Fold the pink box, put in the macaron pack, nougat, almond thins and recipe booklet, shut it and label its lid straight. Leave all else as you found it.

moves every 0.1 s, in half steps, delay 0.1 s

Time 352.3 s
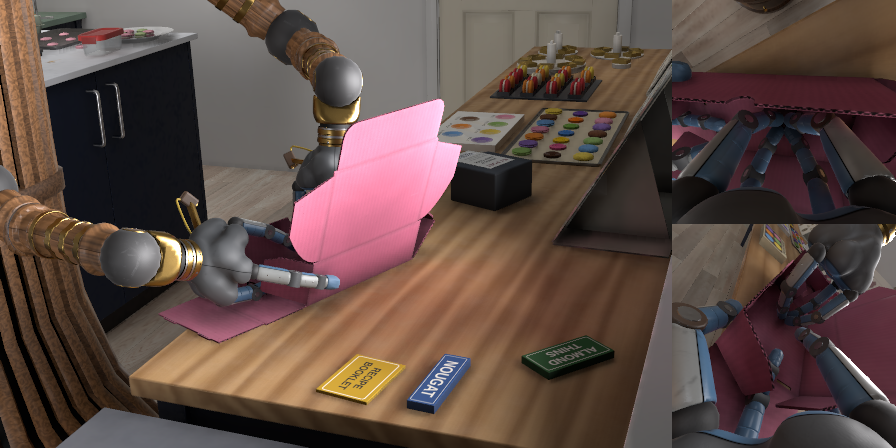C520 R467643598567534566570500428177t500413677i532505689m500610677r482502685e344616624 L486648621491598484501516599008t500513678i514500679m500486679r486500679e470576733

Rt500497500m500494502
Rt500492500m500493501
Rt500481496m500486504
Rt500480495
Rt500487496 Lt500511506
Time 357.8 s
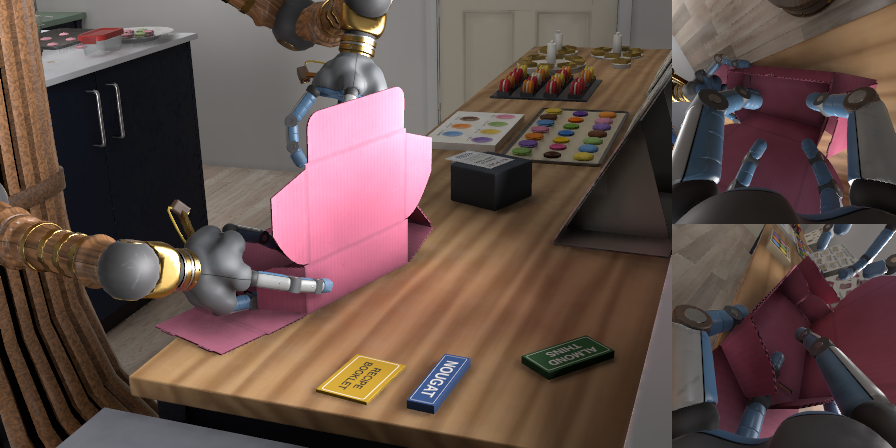C520 R465643591562533571576499435156t500423679i532505689m497598679r478509686e344617611 L490611626475590465489533594090t500555678i555500679m500445679r446500679e471571745

R493508476506494498500 L518506526488496511500
R491508477506496498500 L522504531489496512500
R492510479506496498500 L521504534489496512500e481512525
R492510481506496498500 L524504537488498511500
R491510484506496498500t500501500 L528506537486498512500
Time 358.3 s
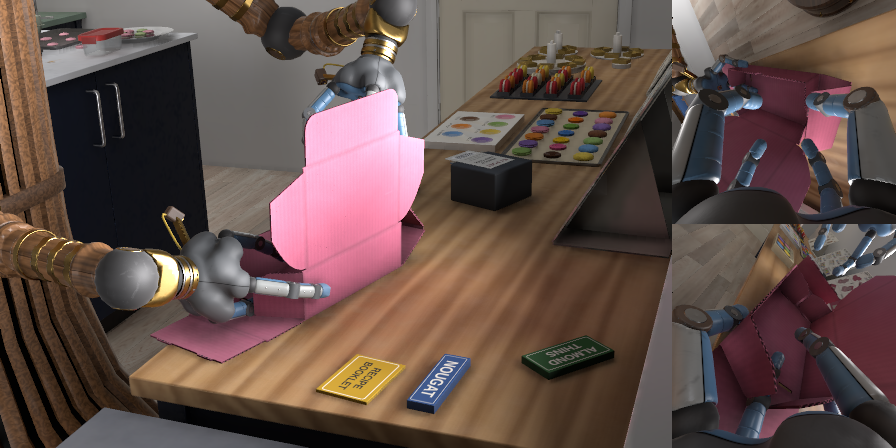C520 R463643586559533574579499438156t500423679i532505689m498598679r479509686e343616602 L495612634467582454481542589090t500555678i555500679m500445679r446500679e465576753

R494508487 L528506537488498514500
L527506535489500512500
Rt500505500m502490502r488498503 L527506532488500511500
Rt500509500m502491501r488500503 L524508527488500511500e498500504
Rt500513500 L518508519488500511500
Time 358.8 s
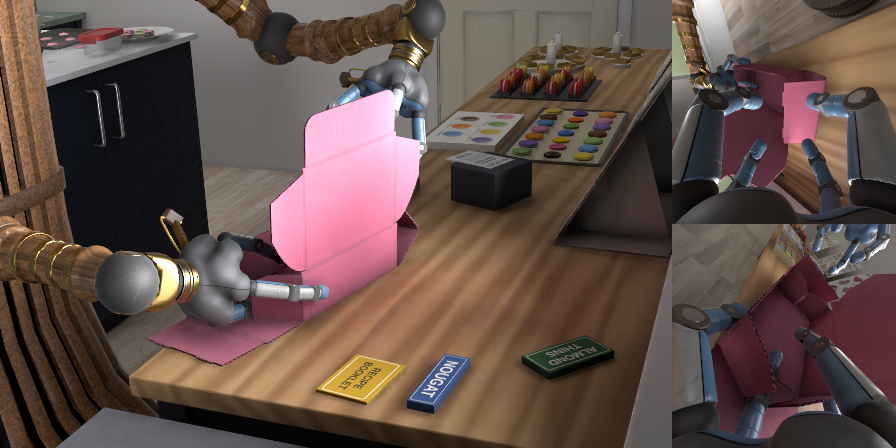C520 R463643584557533575580499440157t500419679i532505689m498596680r480505686e343616599 L503614644458572444475550583090t500555678i555500679m500445679r446500679e460579757

L515512514488500511500
L510522510488500511500
Rt500504500 L509530509486500512500
Rt500506500 L510538508485500510500
Rt500508500 L510542508485500510500
